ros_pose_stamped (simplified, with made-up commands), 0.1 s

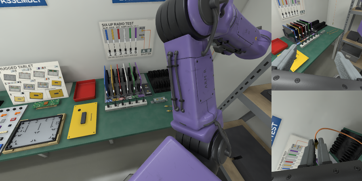R 265 -716 1300, 72 -61 -32, -61 -34 -72, 11. L 383 217 1187, 13 -95 -29, -98 -8 -18, 94. Base. Head -42 47. Camera 109 -54 1534, 51 -46 -73, -67 -74 0
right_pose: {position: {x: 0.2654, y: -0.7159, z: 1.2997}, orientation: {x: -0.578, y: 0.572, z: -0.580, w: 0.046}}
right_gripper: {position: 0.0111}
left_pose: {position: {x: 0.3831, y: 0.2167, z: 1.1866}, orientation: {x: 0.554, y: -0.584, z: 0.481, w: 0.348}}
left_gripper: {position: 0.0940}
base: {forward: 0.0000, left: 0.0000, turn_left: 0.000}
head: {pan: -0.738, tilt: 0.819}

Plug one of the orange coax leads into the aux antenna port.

right_gripper: {position: 0.0001}
left_pose: {position: {x: 0.3831, y: 0.2168, z: 1.1869}, orientation: {x: 0.554, y: -0.584, z: 0.481, w: 0.348}}
